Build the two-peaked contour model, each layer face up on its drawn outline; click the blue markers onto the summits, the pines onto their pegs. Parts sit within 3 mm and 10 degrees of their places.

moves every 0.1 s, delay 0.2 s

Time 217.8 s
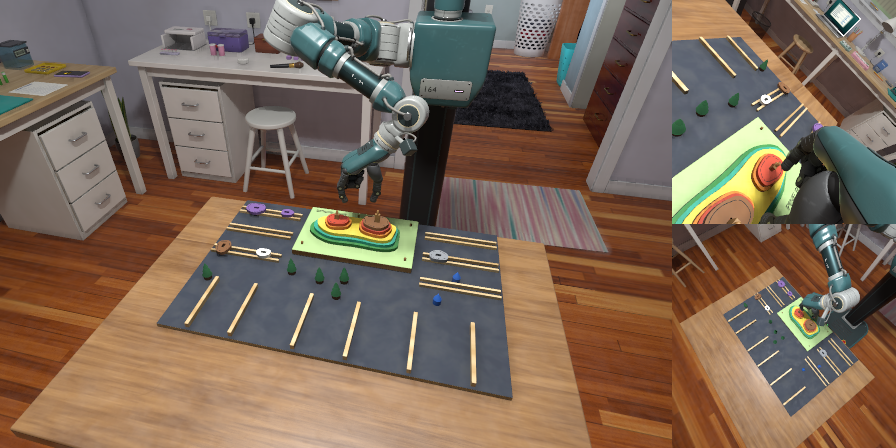C537 R510634453501600500400501494031t515514624i515576625m506543573r490540565l479539559e475551493

R468499514500480500500i500502500e463509545
R469499514500480500500e463520549
R470499513500480501500e465528554
R471500512500480501500e469530557
R471500512499480500500e475528561
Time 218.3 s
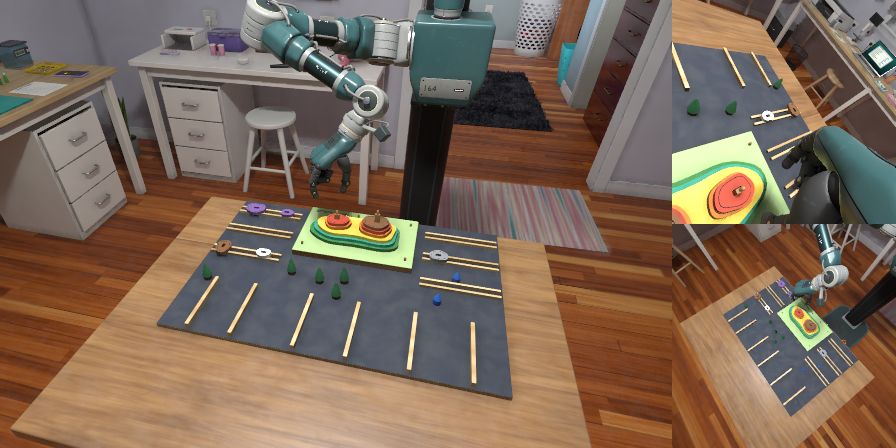C537 R494634460501600501408501461034t515513624i515581625m506543574r490540566l479539559e458554514

R472499512499480500500e480526563
R472499513500480500500e486525564
R471499513500479501500
R471499513500479501500
R470499513499480501500
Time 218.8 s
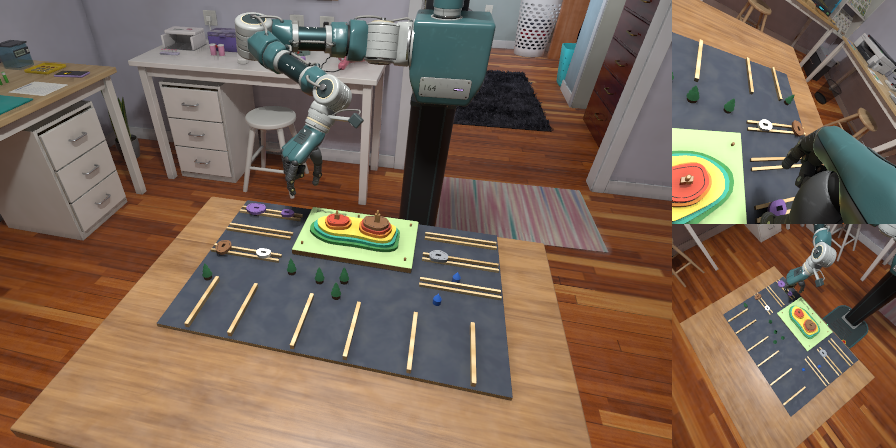C537 R478634466500600501427501431034t515513624i515580625m506543574r490540566l479539559e446568544

R469500513500480500500
R468500514500480500500
R466502515500479500500e511521544
R464506516500480500500e512520538
R465515515500481500500
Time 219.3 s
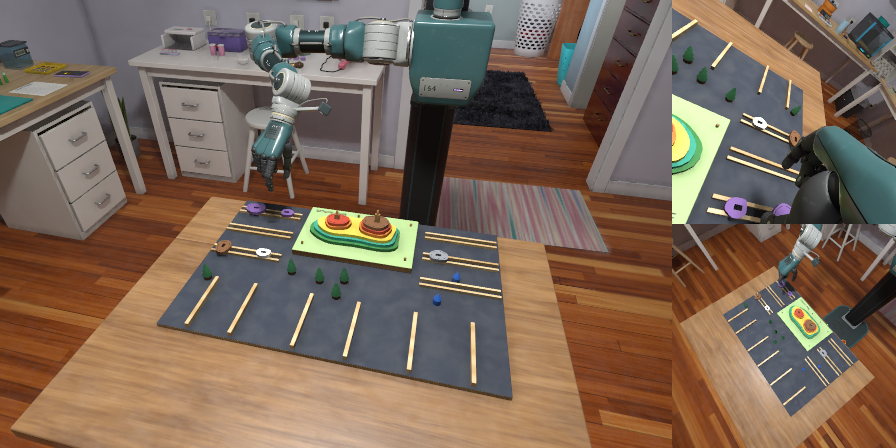C537 R462634473500600501456501410034t515513624i515580625m506543574r490540566l479539559e447578572

R469524512499483500500
R478534510500489501500
R487535506500495501500
R496532503
R499528501
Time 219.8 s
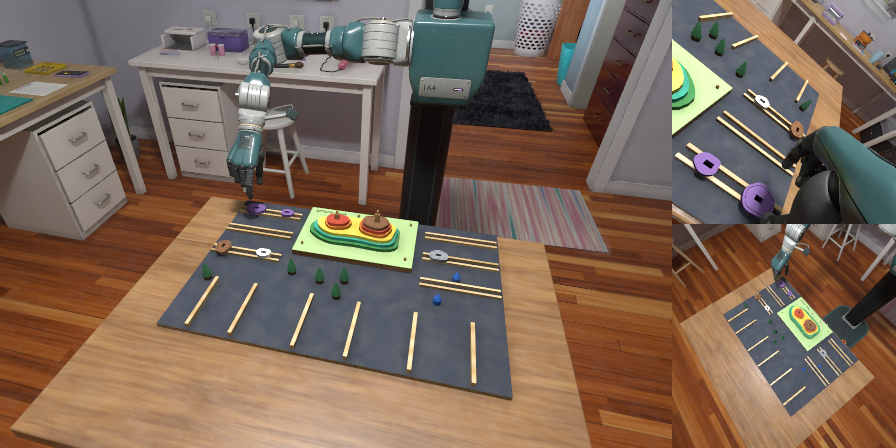C537 R446646479500600501482501402034t515513624i515580625m506543574r490540566l479539559e451583584

R501522500e496493491
R501517500e496491492
R502511500
R502507501
hold
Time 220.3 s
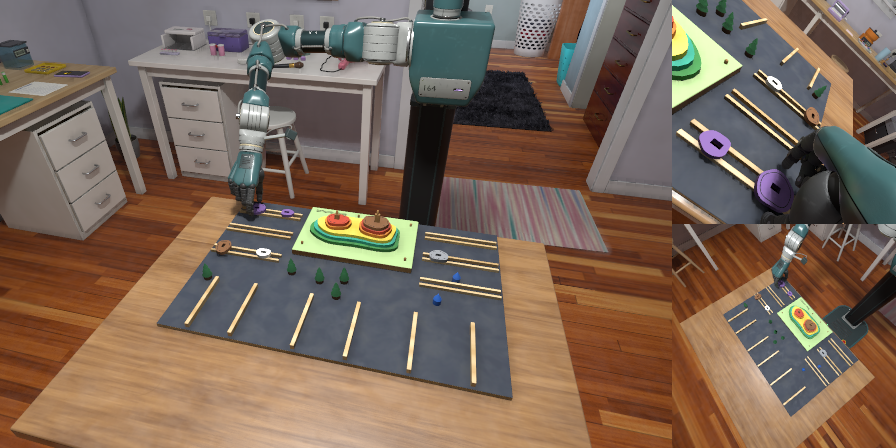C537 R445658479500600501483501402034t515513624i515580625m506543574r490540566l479539559e450580580

hold
R501499500
hold
Rt500503500i500497500
Rt500509500i500492500
Rt500512500i500488500
Rt500502500i500498500
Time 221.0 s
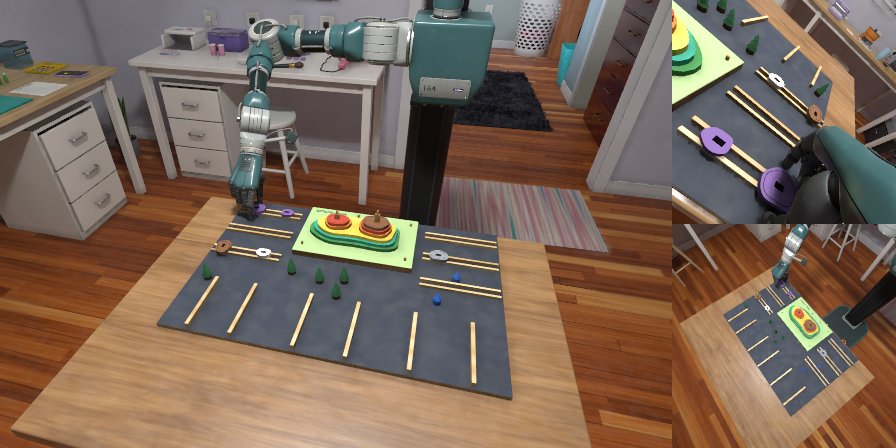C537 R445659479500600501482501402032t515514624i515579625m506543574r490540566l479539559e449580579

Rt501505499i501494499m500500498r500500498l500500498
Rt501506499i501494499m500500497r500500497l500500497
Ri501493499m500500497r500500497
Rt500507499i500493499m500500497r500500497l501500497
Rm500500497r500500497
Rm500500497r500500497l501501498
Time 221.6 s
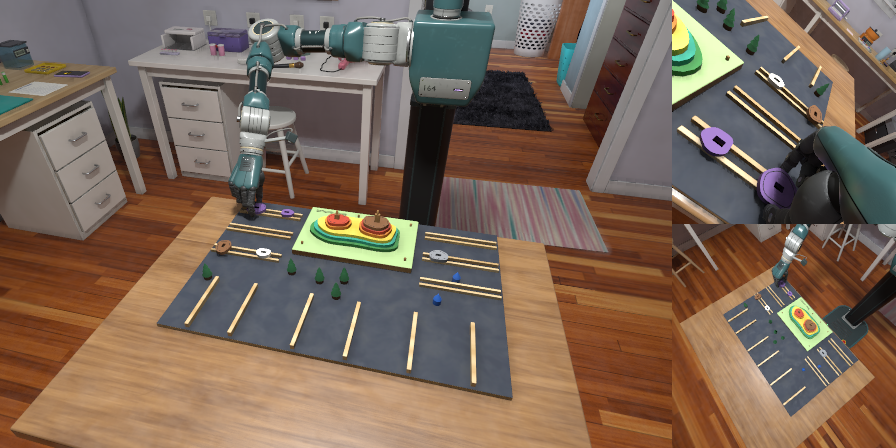C537 R445659479500600501482501402022t515521624i515572625m506543572r490540563l479539557e449580579

Rm500500497r500500497l500501498
hold
Ri501493499m500500497r500501498l500501498
R501498501
R501497501
R502495501m500501499r499501499l500501500
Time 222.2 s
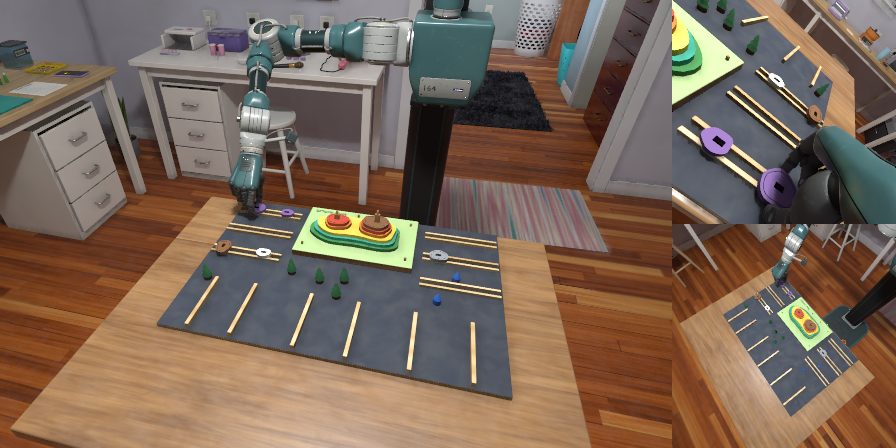C537 R445659479500600501482501402022t515521624i515572625m506543567r490540559l479540553e449580579

R502493500
R501492500
R501491501
R501490501
R501490501
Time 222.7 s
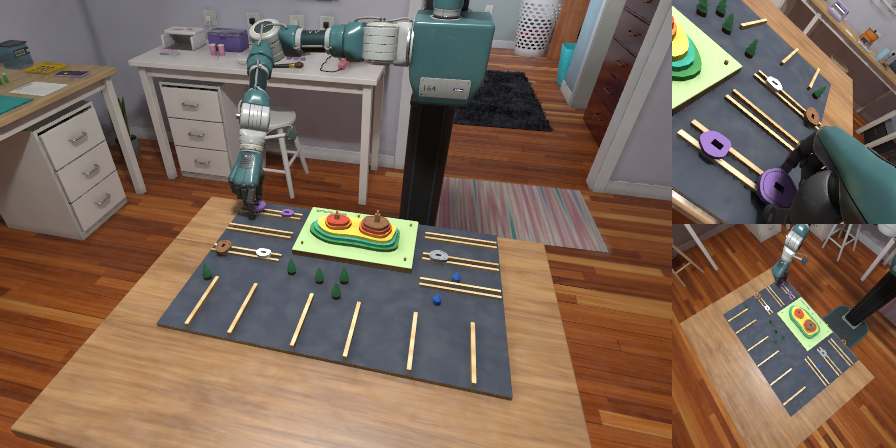C537 R445657479500600501482501402022t515521624i515572625m506544564r490542558l479542552e450580580

R501492500
R501493500
R501494500
hold
R502498501
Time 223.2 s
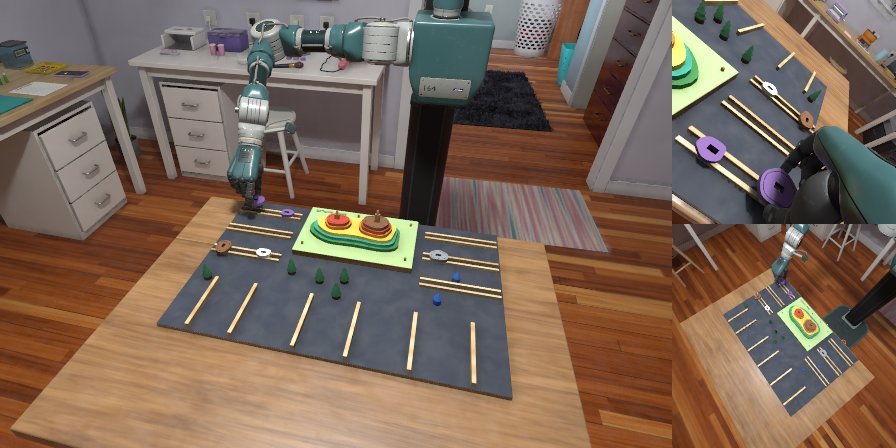C537 R445653479499600501482501402022t515521624i515572625m506544564r490542558l479542552e450580582

hold
R501499500
hold
hold
R502498501
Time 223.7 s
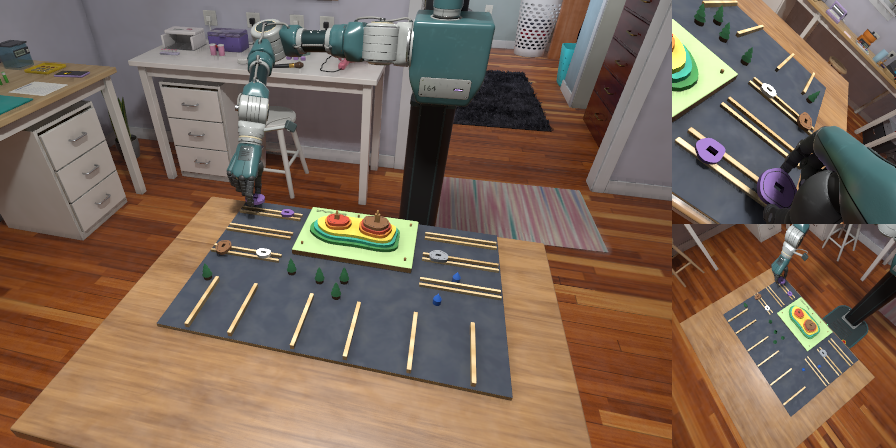C537 R445652479500600501482501402022t515521624i515572625m506544564r490542558l479542552e450580582

R502495501
R502491500
R503488500
R504484500
R504480499
R506475499
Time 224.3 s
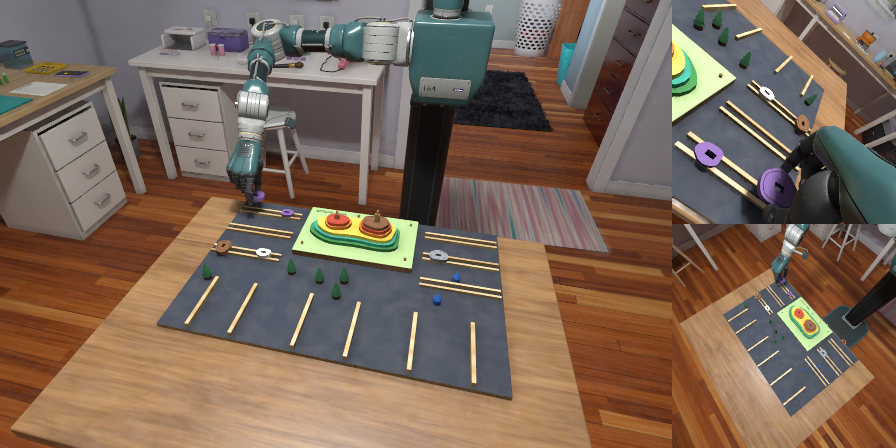C537 R446649479500600501482501402022t515521624i515572625m506544564r490542558l479542552e451580583

R508472498
R515472495
R523474491
R531483488
R535491486
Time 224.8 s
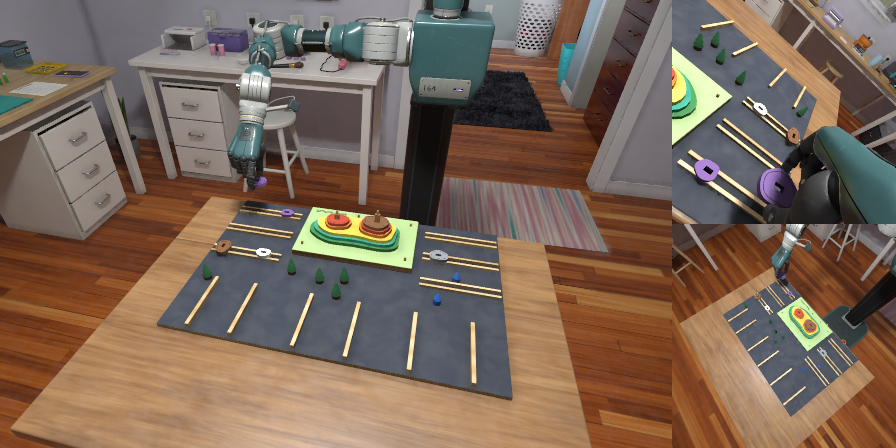C537 R449637478499600501482500402022t515521624i515572625m506544564r490542558l479542552e451580584

R536498486499500500500
R536500486
R537501486
R537500486
R537500486
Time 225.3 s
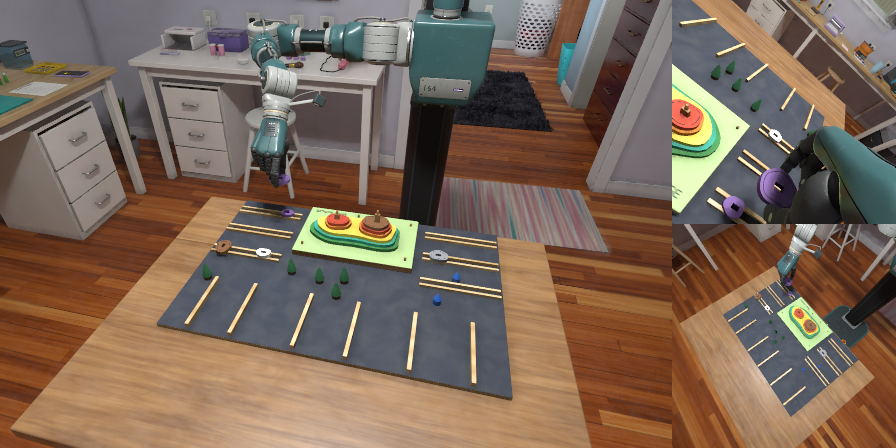C537 R466632471499600500482500402022t515521624i515572625m506544564r490542558l479542552e448577575

R537500486
R538500486
R538500486
R537499486e501491462
R537499486499499500500e503489461
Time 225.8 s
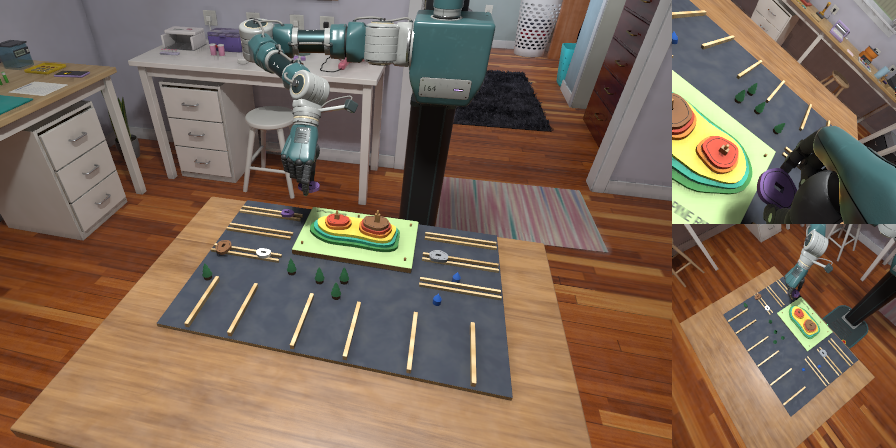C537 R484633463500600500482500402022t515521624i515572625m506544564r490542558l479542552e445574558

R537499486
R538500487
R537500487
R535501486
R532501487
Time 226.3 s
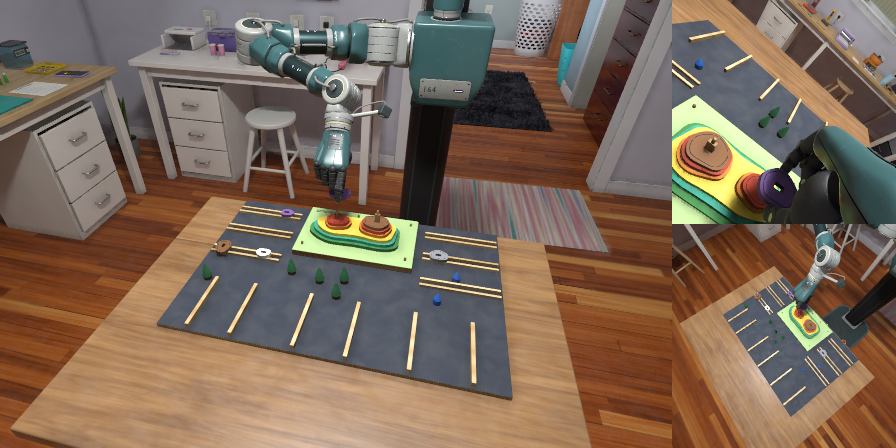C537 R501633456499600499483499401022t515521624i515572625m506544564r490542558l479542552e447570536

R530500489
R526500491e512496472
R522501492e512496476
R516504495
R510508498
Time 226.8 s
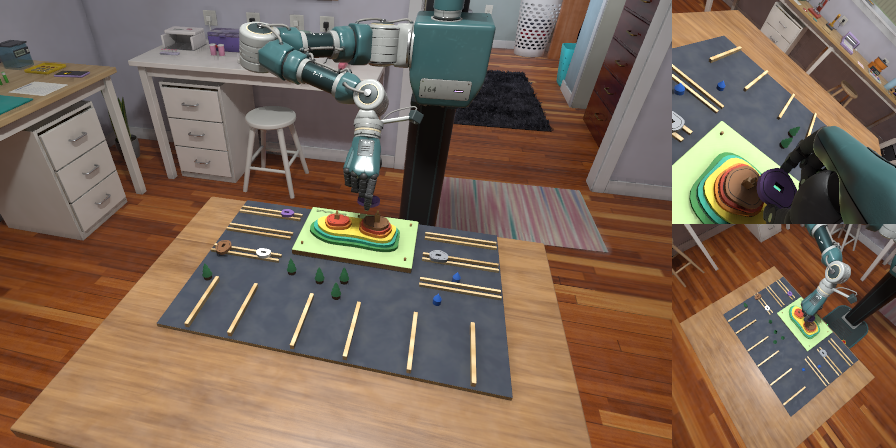C537 R519633449500600499483499401022t515521624i515572625m506544564r490542558l479542552e454568517

R504507499
R502505500t499507499r500501500
R501502501
hold
R501500501
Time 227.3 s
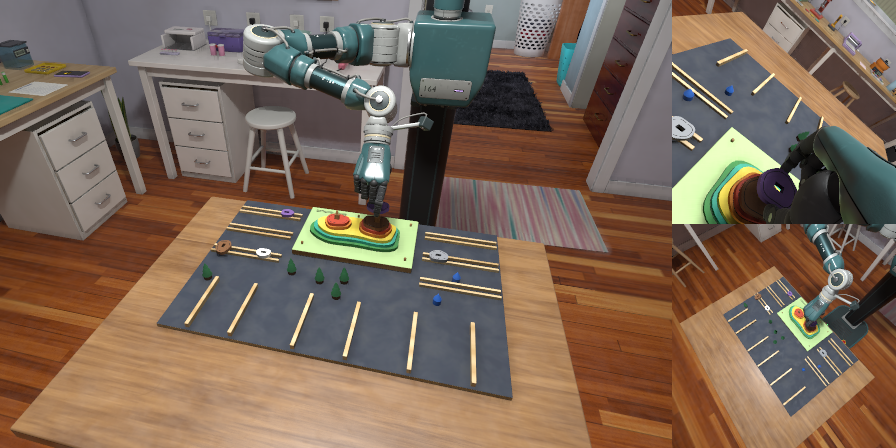C537 R523636447500600499483499401022t515521624i515572625m506544564r490542558l479542552e456569512

hold
hold
R501500501500501500500
R501500501500502499500
R501500501500502499500
R501501501500502500500
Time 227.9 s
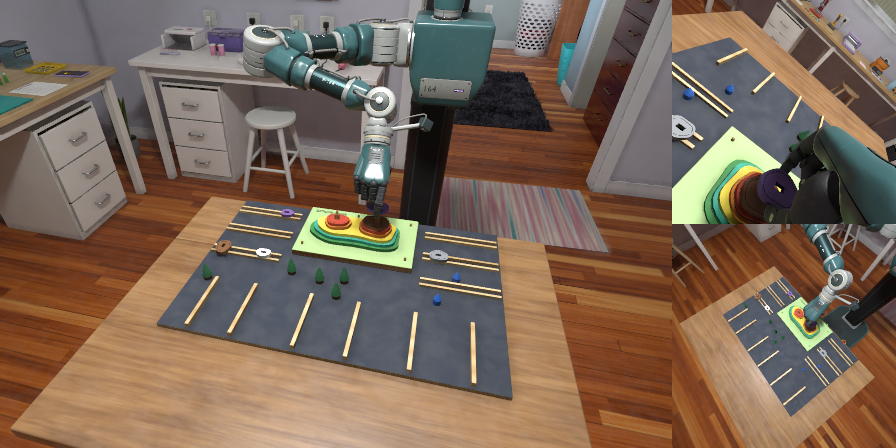C537 R523637448500600499482499402022t514521624i515572625m506544564r490542558l479542552e456569512

R501502501
R501503500500501500500
R501504500t502507499
R501504501
R501504501
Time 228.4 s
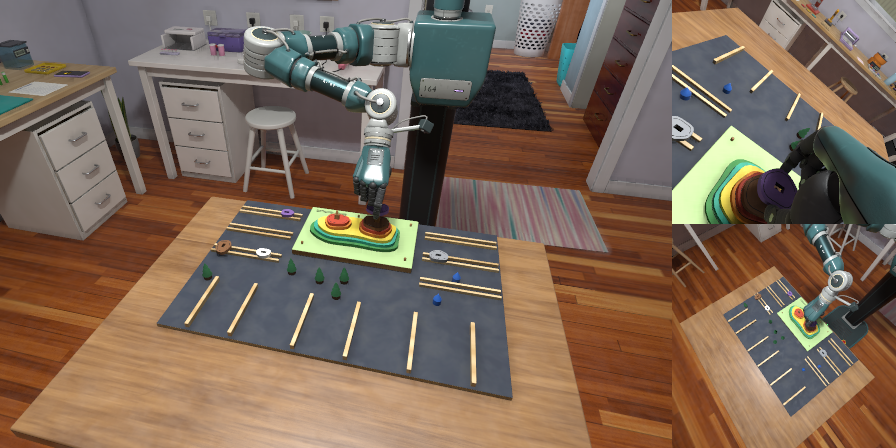C537 R523638447500600499480499402022t514521624i515572625m506544564r490542558l479542552e457570512

R501504501
hold
hold
hold
R501500501500499500500
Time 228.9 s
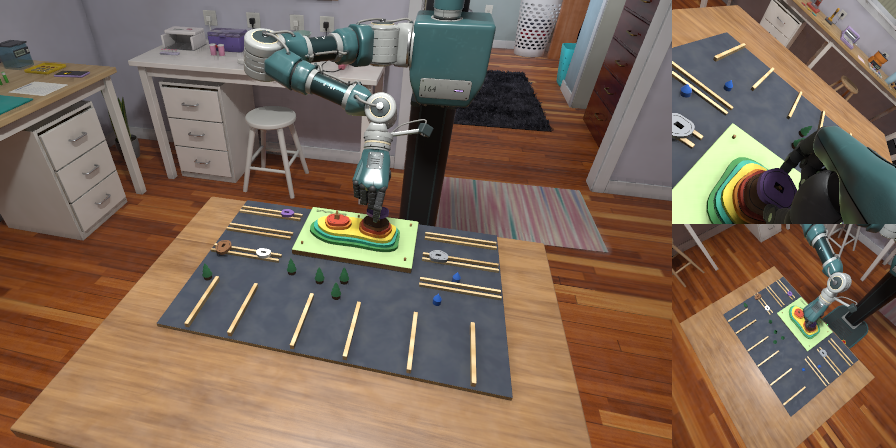C537 R523640448501600499480499402022t515521624i515572625m506544564r490542558l479542552e457571511

R500500501500497501500
R500500501500497501500
R500500500500498501500
R501502500
hold
R502503501
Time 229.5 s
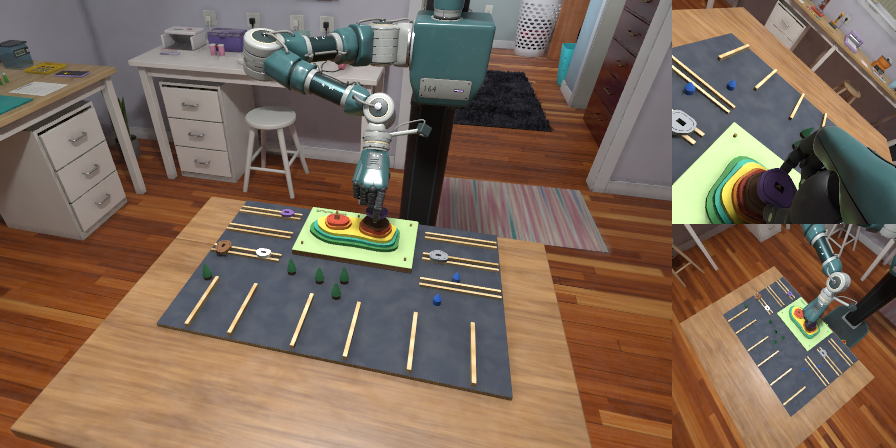C537 R522640448500600499483499401022t515521624i515572625m506544564r490542558l479542552e456571512

R501503501
R501505501
R501504501
R501504501
R501503501
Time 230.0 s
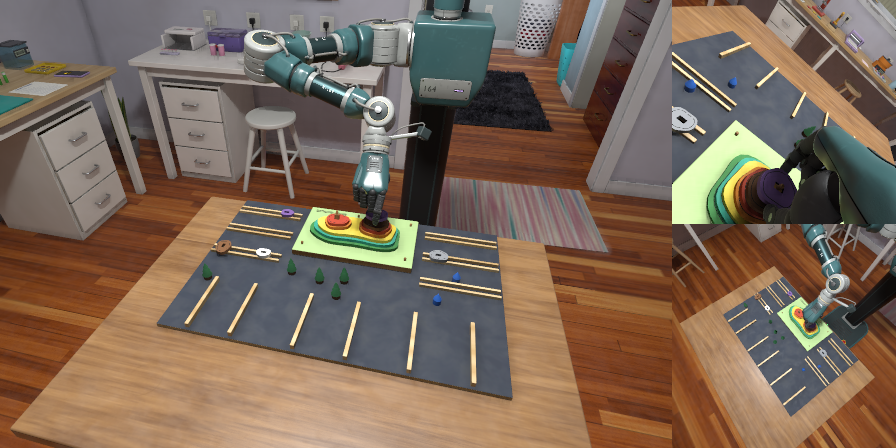C537 R522642448499600500483500401022t515521624i515572625m506544564r490542558l479542552e456572512

R501504501
R501504501
R501504500
R501504500
R501503500
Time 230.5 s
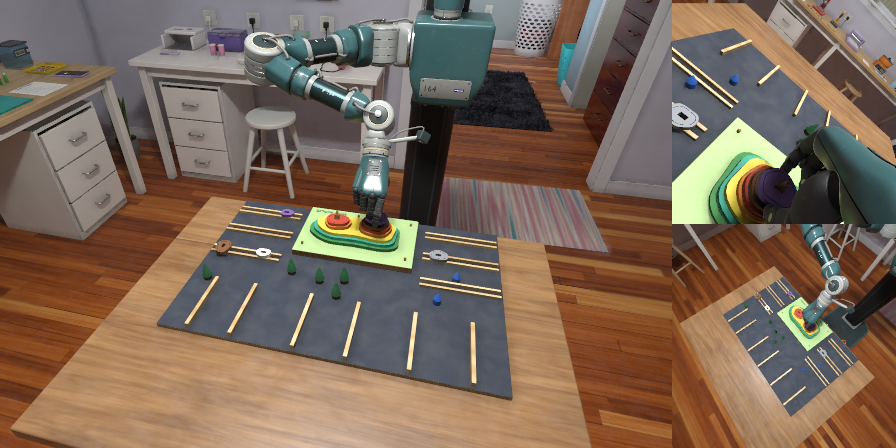C537 R522644448500600499483499401022t515521624i515572625m506544564r490542558l479542552e457573511

hold
R501499501
hold
hold
Rt499507499
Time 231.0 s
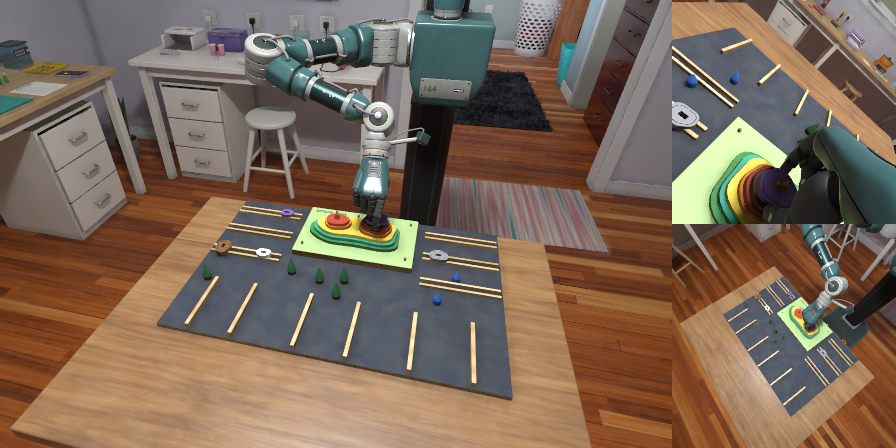C537 R522645448500600499483499401022t515521624i515572625m506544564r490542558l479542552e457574511

R501500501
hold
Rt500504499i501496499
Rt500501500i500499500
Rt500499500i500501500
Rt501498500i500501500
